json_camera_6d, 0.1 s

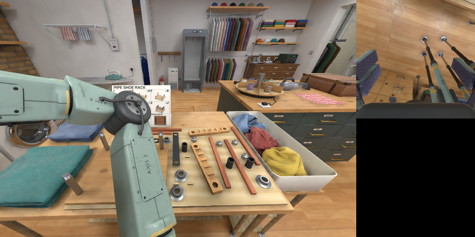R -335 186 139, 0 85 52, 95 -16 26, 120. Base. Camera 510, 0 -85 -52
{"arm": {"position": [-0.335, 0.186, 0.139], "rotation": [-0.310, -0.498, 0.809, 0.951, -0.163, 0.264], "gripper": 0.120}, "base": [0.000, 0.000, 0.000]}

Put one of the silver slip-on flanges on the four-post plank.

{"arm": {"position": [-0.327, 0.185, 0.146], "rotation": [-0.302, -0.500, 0.812, 0.953, -0.158, 0.257], "gripper": 0.080}, "base": [0.000, 0.000, 0.000]}
